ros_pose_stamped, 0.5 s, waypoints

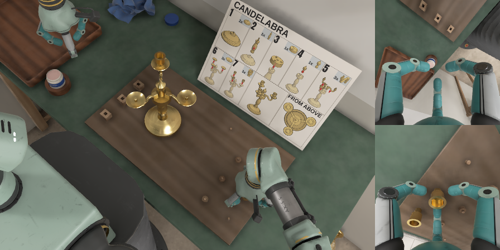R 427 -282 27, 0 0 -100, -17 98 0, 46, tips 0 -31 132, 27 16 132, -26 15 132. L 370 304 271, 0 0 -100, -43 -90 0, 35, tips 0 25 132, 22 -12 132, -22 -12 132. Base. Camera 73 -321 1011, 38 28 -88, 64 -77 3
right_pose: {position: {x: 0.4268, y: -0.2818, z: 0.0266}, orientation: {x: 0.087, y: -0.996, z: 0.001, w: 0.002}}
right_gripper: {position: 0.0458}
right_thumb: {thumb_x: 0.0000, thumb_y: -0.0313, thumb_z: 0.1322}
right_index: {index_x: 0.0268, index_y: 0.0156, index_z: 0.1323}
right_middle: {middle_x: -0.0265, middle_y: 0.0148, middle_z: 0.1322}
left_pose: {position: {x: 0.3700, y: 0.3040, z: 0.2712}, orientation: {x: 0.975, y: -0.222, z: -0.001, w: 0.001}}
left_gripper: {position: 0.0346}
left_thumb: {thumb_x: 0.0000, thumb_y: 0.0255, thumb_z: 0.1323}
left_index: {index_x: 0.0218, index_y: -0.0125, index_z: 0.1325}
left_middle: {middle_x: -0.0220, middle_y: -0.0125, middle_z: 0.1321}
base: {forward: 0.0000, left: 0.0000, turn_left: 0.000}

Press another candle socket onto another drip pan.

right_pose: {position: {x: 0.4267, y: -0.2817, z: 0.0267}, orientation: {x: 0.087, y: -0.996, z: 0.001, w: 0.002}}
right_gripper: {position: 0.0141}
right_thumb: {thumb_x: 0.0000, thumb_y: -0.0145, thumb_z: 0.1323}
right_index: {index_x: 0.0138, index_y: 0.0078, index_z: 0.1324}
right_middle: {middle_x: -0.0135, middle_y: 0.0082, middle_z: 0.1324}
left_pose: {position: {x: 0.3702, y: 0.3039, z: 0.2711}, orientation: {x: 0.975, y: -0.222, z: -0.001, w: 0.001}}
left_gripper: {position: 0.0344}
left_thumb: {thumb_x: 0.0000, thumb_y: 0.0257, thumb_z: 0.1316}
left_index: {index_x: 0.0219, index_y: -0.0121, index_z: 0.1319}
left_middle: {middle_x: -0.0217, middle_y: -0.0127, middle_z: 0.1318}
base: {forward: -0.0001, left: 0.0001, turn_left: 0.000}
